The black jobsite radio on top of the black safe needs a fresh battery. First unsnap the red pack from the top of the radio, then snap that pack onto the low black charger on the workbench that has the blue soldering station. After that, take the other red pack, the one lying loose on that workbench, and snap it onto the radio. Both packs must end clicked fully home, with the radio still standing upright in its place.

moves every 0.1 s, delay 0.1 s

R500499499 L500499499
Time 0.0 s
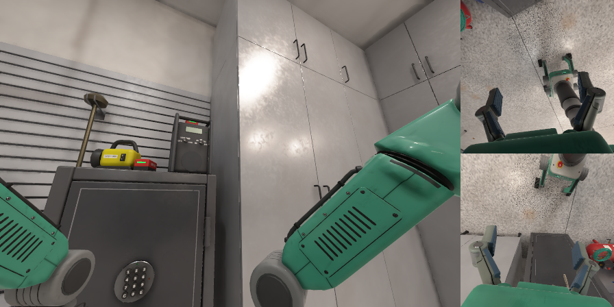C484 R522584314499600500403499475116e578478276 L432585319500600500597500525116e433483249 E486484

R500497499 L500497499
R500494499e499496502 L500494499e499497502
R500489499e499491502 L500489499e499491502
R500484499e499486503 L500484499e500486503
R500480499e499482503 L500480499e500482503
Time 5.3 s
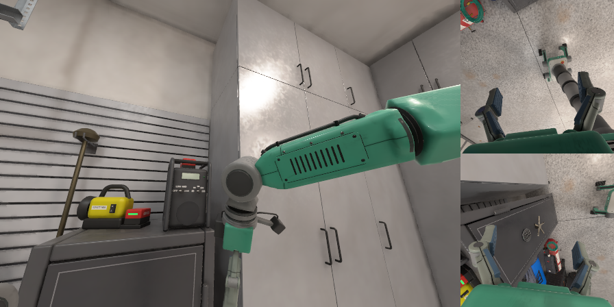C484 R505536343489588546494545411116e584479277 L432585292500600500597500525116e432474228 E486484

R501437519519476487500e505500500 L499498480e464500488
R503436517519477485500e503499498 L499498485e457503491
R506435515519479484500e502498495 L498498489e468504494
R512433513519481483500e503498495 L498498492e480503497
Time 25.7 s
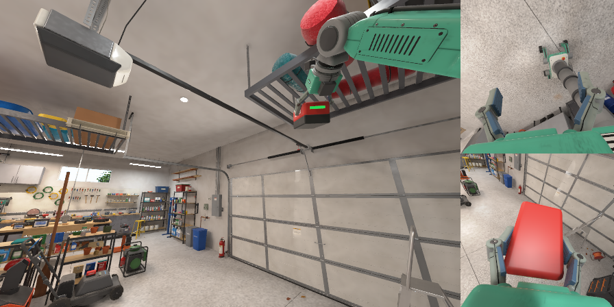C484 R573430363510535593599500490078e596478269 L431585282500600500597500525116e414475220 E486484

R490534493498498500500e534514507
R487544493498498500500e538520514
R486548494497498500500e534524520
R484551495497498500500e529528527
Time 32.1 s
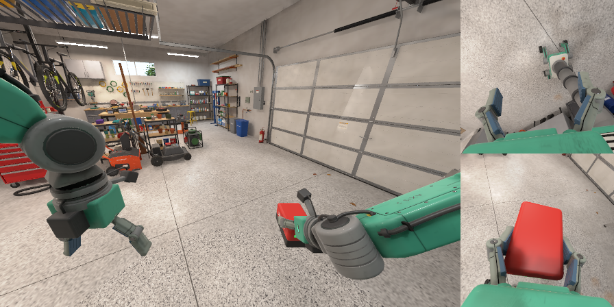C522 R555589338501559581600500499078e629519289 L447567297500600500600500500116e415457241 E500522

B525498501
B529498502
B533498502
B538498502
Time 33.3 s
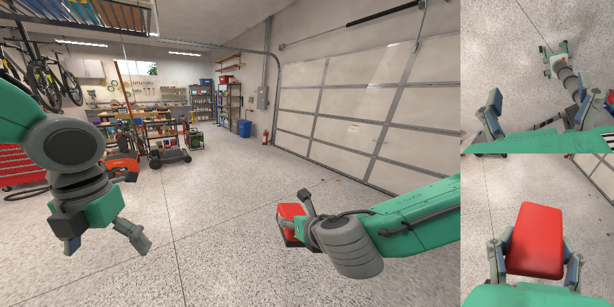C522 R555589337501559581600500499078e629519289 L447567297500600500600500500116e415457241 E500522

B567496504
B570496504
B572495504
B574495504
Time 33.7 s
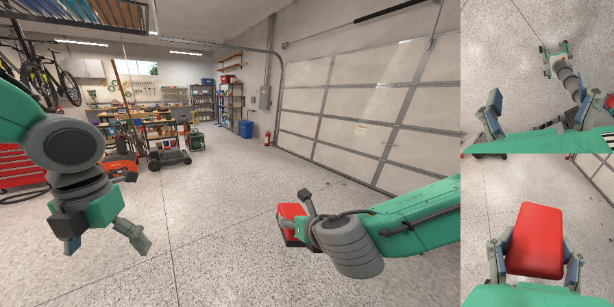C522 R555589337501559581600500499078e629519288 L447567297500600500600500500116e415457241 E500522

B576495504
B577495504
B578495504
B578495504
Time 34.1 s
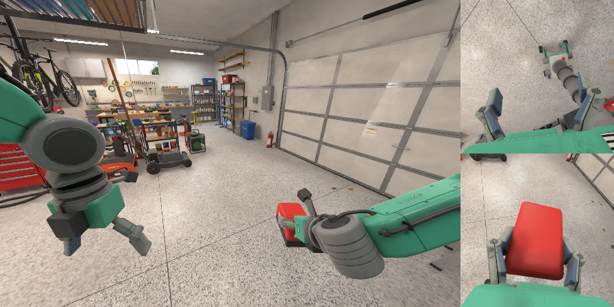C522 R555589337501559581600500499078e629519288 L447567297500600500600500500116e415457241 E500522

B579495504
B580495504
B579495504
B579495504
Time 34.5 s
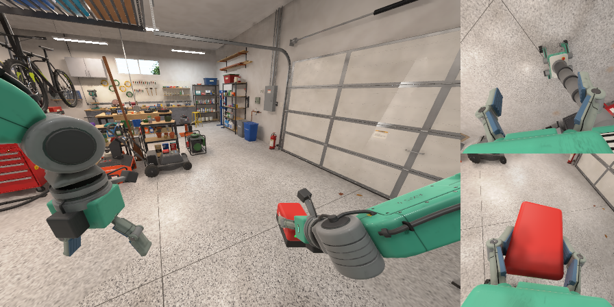C522 R555589337501559581600500499078e629519288 L447567297500600500600500500116e415457240 E500522

B579495504
B578495504
B576495504
B575495504
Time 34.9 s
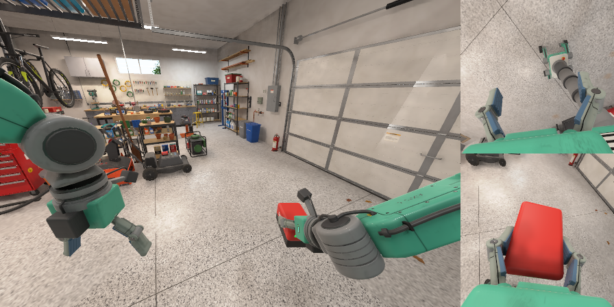C522 R555589337501559581600500499078e629519288 L447567296500600500600500500116e415457240 E500522

B573495504
B572495504
B569496504
B568496504
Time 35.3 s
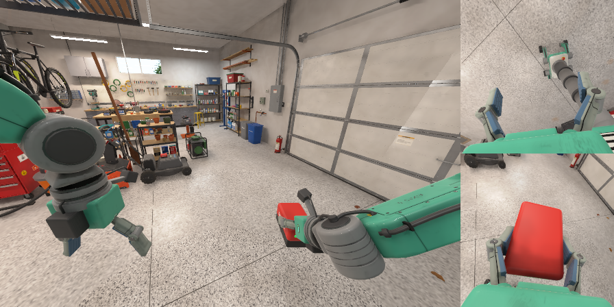C522 R555589337501559581600500499078e629518288 L447567296500600500600500500116e415457240 E500522

B565496503
B562496503
B559496503
B555496503
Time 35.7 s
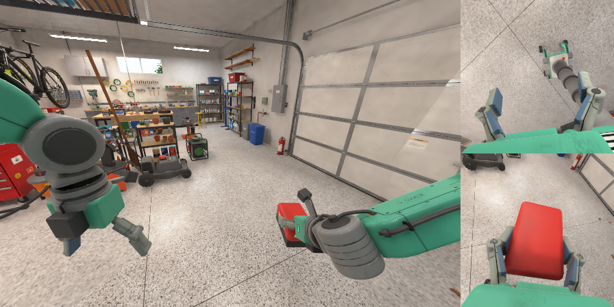C522 R555589337501559581600500499078e629518288 L447567296500600500600500500116e415457240 E500522

B551496503
B548497503
B545497502
B541498502
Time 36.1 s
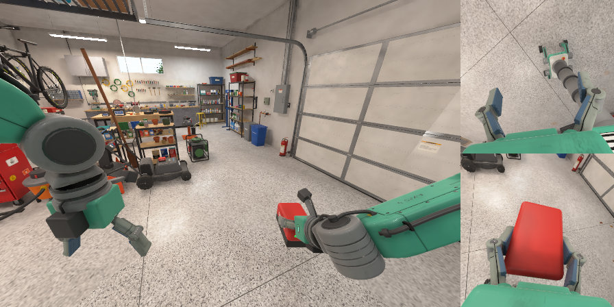C522 R555589337501559581600500499078e629518288 L447567296500600500600500500116e415457240 E500522

B537498502
B533498502
B528498501
B524498501
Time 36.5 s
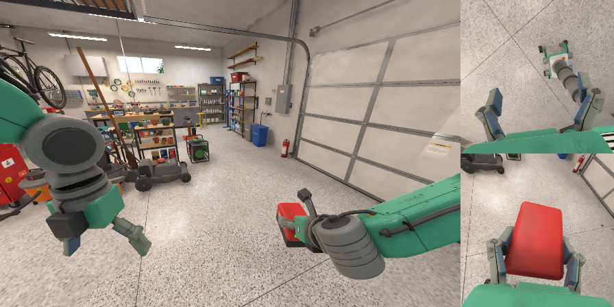C522 R555589337501559581600500499078e629518288 L447567296500600500600500500116e415457240 E500522

B520498501
B515499501
B510500501
B506500500
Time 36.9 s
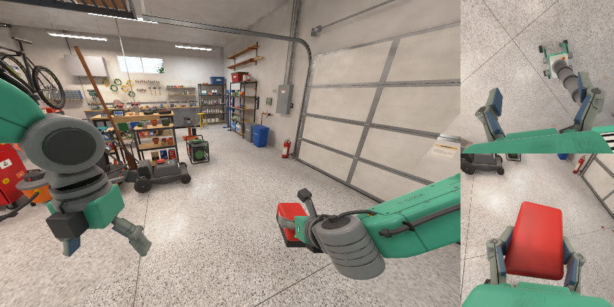C522 R555589337501559581600500499078e629518288 L447567296500600500600500500116e415457240 E500522

hold
B503499500
B507499501
B513498501
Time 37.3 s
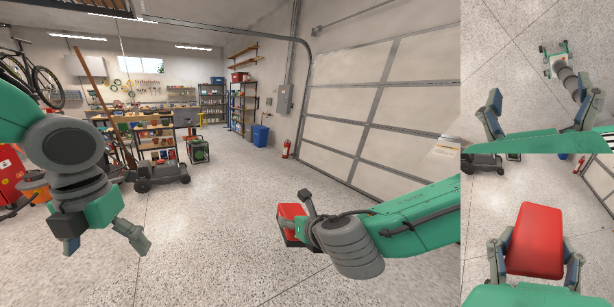C522 R555589337501559581600500499078e629519288 L447567296500600500600500500116e415457240 E500522

B517498501
B521497501
B526496501
B531495502
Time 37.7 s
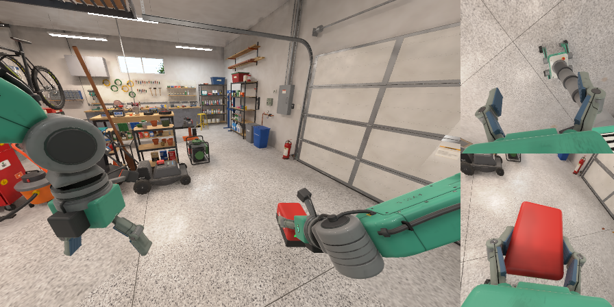C522 R555589337501559581600500499078e629519288 L447567297500600500600500500116e415457241 E500522

B535495502
B538495502
B542494502
B546493503
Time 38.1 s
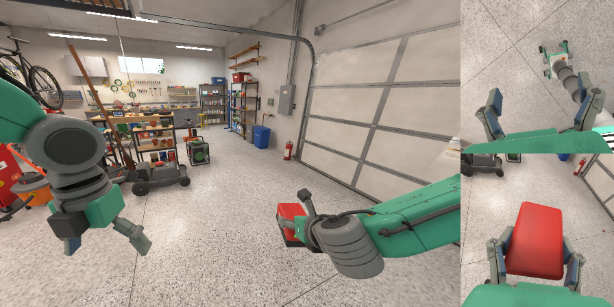C522 R555589337501559581600500499078e629519289 L447567297500600500600500500116e415457241 E500522

B551493503
B554493503
B557492503
B559491504
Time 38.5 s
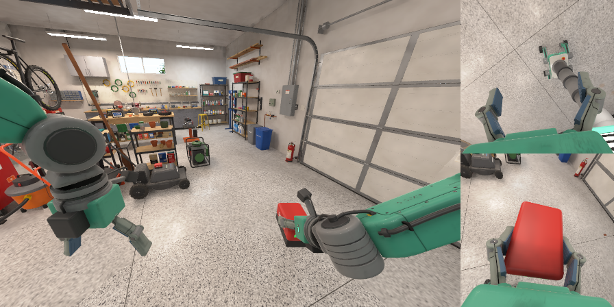C522 R555589337501559581600500499078e629519289 L447567297500600500600500500116e415457241 E500522

B562491504
B565491504
B569490504
B570490504
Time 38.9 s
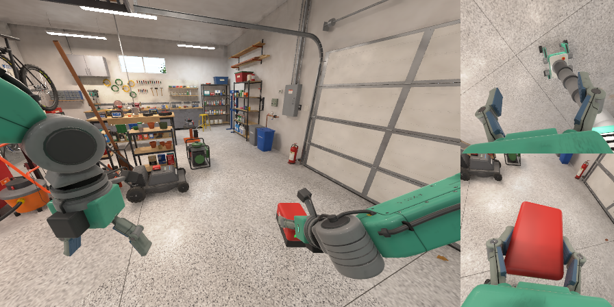C522 R555589337501559581600500499078e629519289 L447567297500600500600500500116e415457241 E500522

B572490504
B574490504
B575489504
B577489504
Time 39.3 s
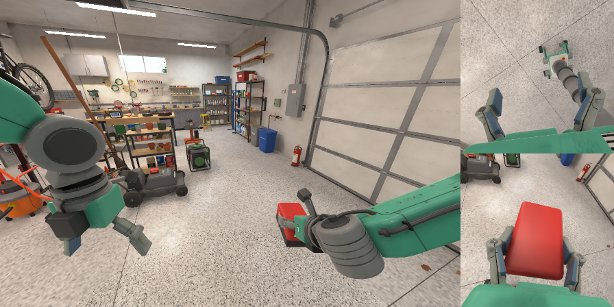C522 R555589337501559581600500499078e629519288 L447567297500600500600500500116e415457241 E500522

B577489505
B578489505
B578489505
B579489504
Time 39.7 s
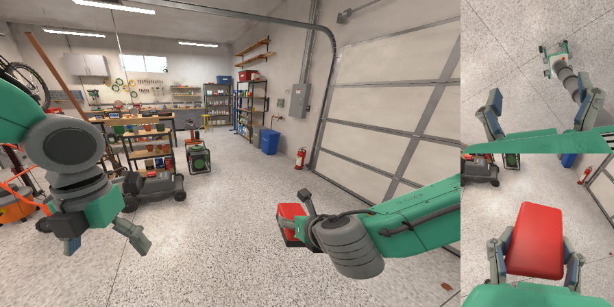C522 R555589337501559581600500499078e629519288 L447567297500600500600500500116e415457240 E500522

B578489504
B578489504
B578489505
B577489505
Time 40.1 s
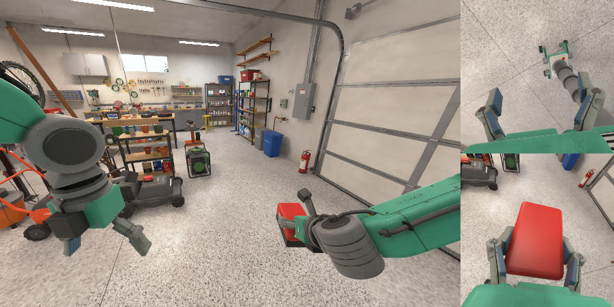C522 R555589337501559581600500499078e629519288 L447567296500600500600500500116e415457240 E500522

B575490504
B574490504
B572490504
B571490504
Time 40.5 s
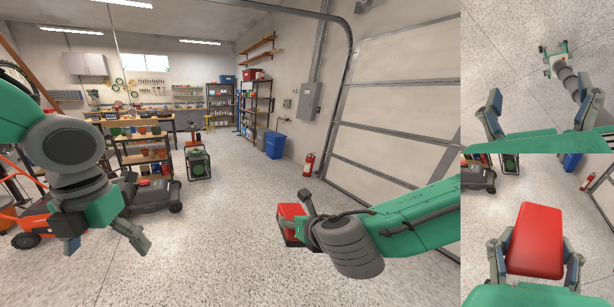C522 R555589337501559581600500499078e628518288 L447567296500600500600500500116e415457240 E500522

B568490504
B566491504
B563491504
B560492503
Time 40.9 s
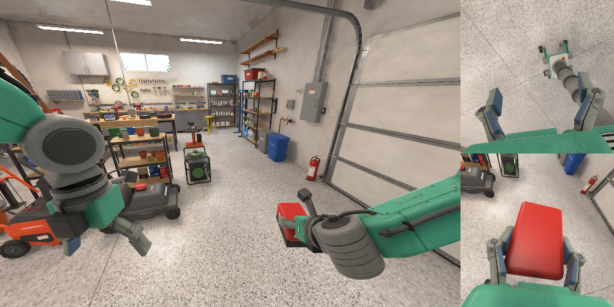C522 R555589337501559581600500499078e629518288 L447567296500600500600500500116e415457240 E500522

B557492503
B554492503
B550492503
B547493503
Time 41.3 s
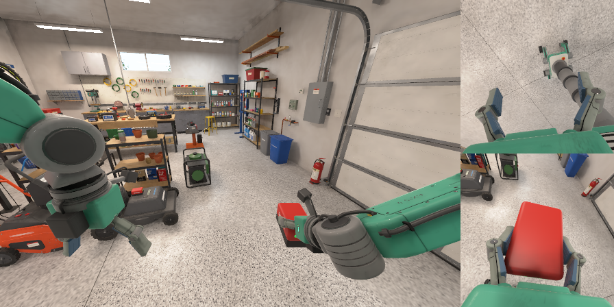C522 R555589337501559581600500499078e629518288 L447567296500600500600500500116e415457240 E500522

B542494503
B539495502
B535495502
B531496502
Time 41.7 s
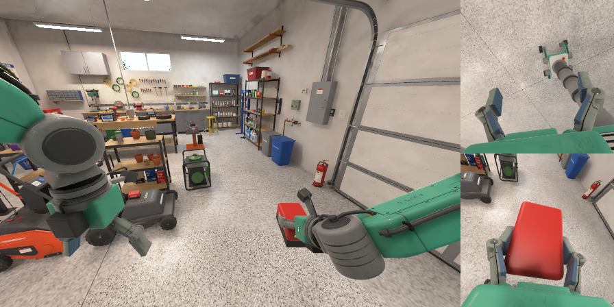C522 R555589337501559581600500499078e628518288 L447567296500600500600500500116e415457240 E500522

B526496502
B522497501
B518497501
B513498501
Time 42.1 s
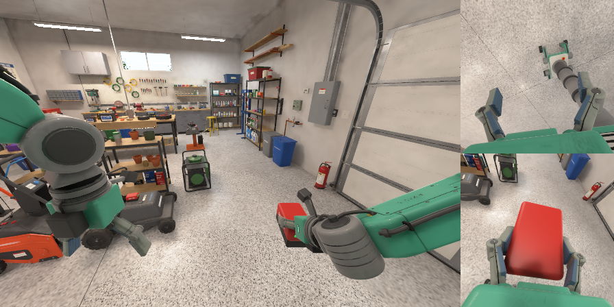C522 R555589337501559581600500499078e629518288 L447567296500600500600500500116e415457240 E500522

B508499500
hold
B503500500
B505499501
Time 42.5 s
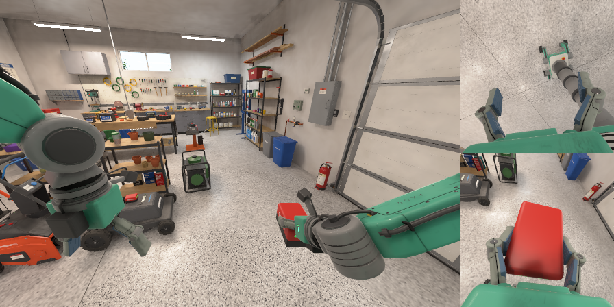C522 R555589337501559581600500499078e628518288 L447567296500600500600500500116e415457240 E500522

B510497501
B514496501
B519495502
B524494502
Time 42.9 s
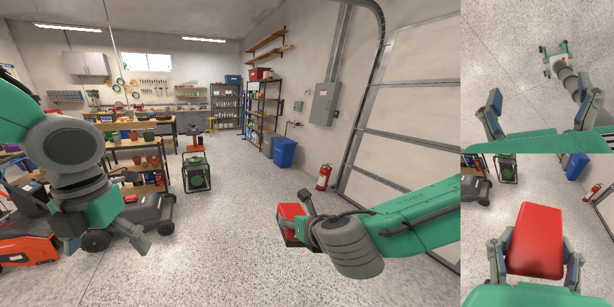C522 R555589337501559581600500499078e629519289 L447567297500600500600500500116e416457241 E500522

R500497498 B529493502
B533492503
B537491503
B541490503
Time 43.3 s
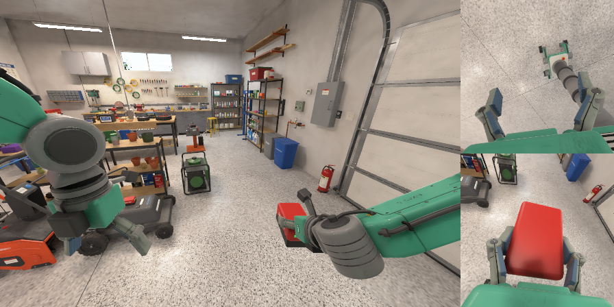C522 R555589337501559581600500499078e629519289 L447567297500600500600500500116e415457241 E500522

B544489504
B548488504
B552487504
B556486505
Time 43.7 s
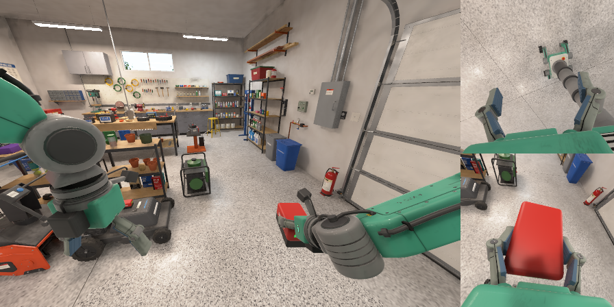C522 R555589337501559581600500499078e629519289 L447567297500600500600500500116e416457241 E500522

B559485505
B561485505
B564484505
B567484506
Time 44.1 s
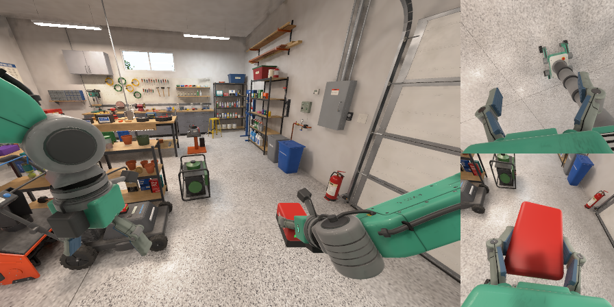C522 R555589337501559581600500499078e629519288 L447567297500600500600500500116e415457241 E500522

B569483506
B571483506
B572482506
B574482506
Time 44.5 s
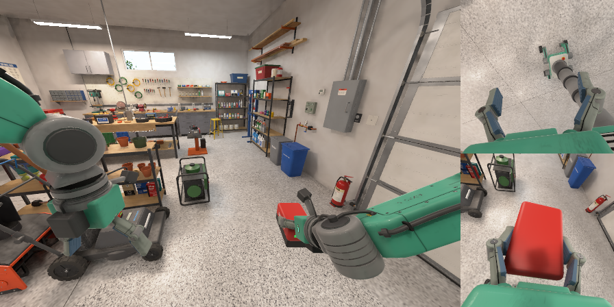C522 R555589337501559581600500499078e629519288 L447567297500600500600500500116e415457241 E500522

B575481506
B576481506
B577481506
B577482506
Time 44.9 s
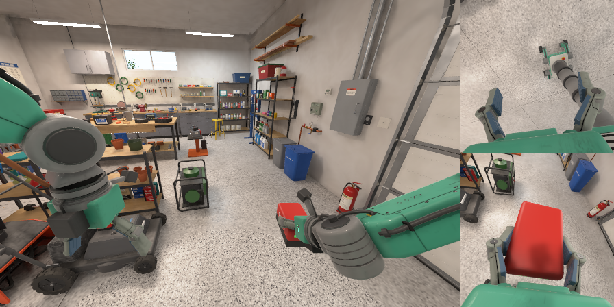C522 R555589337501559581600500499078e629519288 L447567297500600500600500500116e415457241 E500522

B577481507
B577481507
B576481506
B575482506
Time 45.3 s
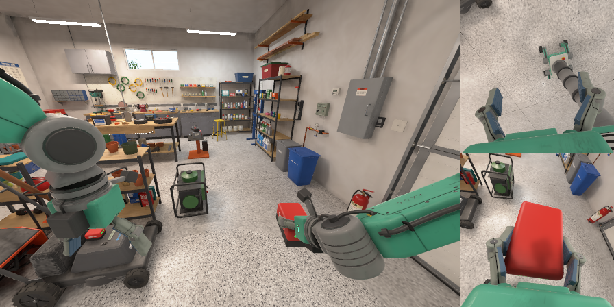C522 R555589337501559581600500499078e629518288 L447567297500600500600500500116e415457240 E500522

B574482506
B573482506
B571483506
B569483506
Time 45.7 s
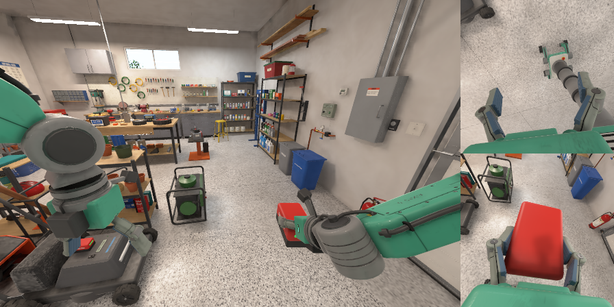C522 R555589337501559581600500499078e629518292 L447567296500600500600500500116e416457244 E500522

B567484505
B564484505
B562485505
B559485505
